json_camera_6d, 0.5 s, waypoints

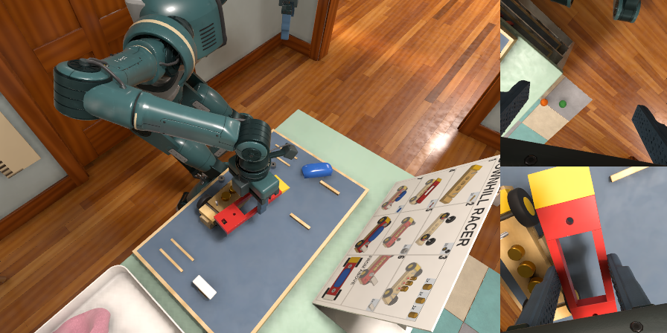R 7 77 741, 1 60 80, 64 61 -46, 49. L 105 -401 894, 0 59 81, 20 -79 58, 110. Base. Camera 758, 0 -59 -81
{"right": {"position": [0.007, 0.077, 0.741], "rotation": [0.768, -0.518, 0.376, 0.640, 0.614, -0.463], "gripper": 0.049}, "left": {"position": [0.105, -0.401, 0.894], "rotation": [-0.980, -0.160, 0.118, 0.199, -0.792, 0.577], "gripper": 0.110}, "base": [0.000, 0.000, 0.000]}

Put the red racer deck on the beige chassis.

{"right": {"position": [-0.044, 0.037, 0.777], "rotation": [0.675, -0.598, 0.432, 0.738, 0.544, -0.400], "gripper": 0.044}, "left": {"position": [0.105, -0.402, 0.894], "rotation": [-0.980, -0.159, 0.119, 0.199, -0.792, 0.577], "gripper": 0.110}, "base": [0.000, 0.000, 0.000]}
